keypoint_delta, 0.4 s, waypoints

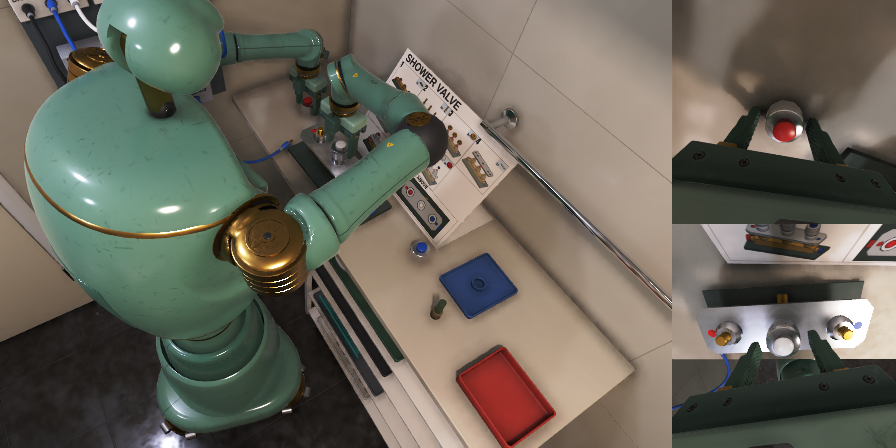R 57 828 781, 0 100 0, 70 0 -72, 64. L -34 944 1049, 0 100 0, 70 0 -72, 64. Base. Camera 1762, 5 84 55, 100 -6 0

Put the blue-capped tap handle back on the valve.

R514469481 L500500500500499500500499500 B500500500
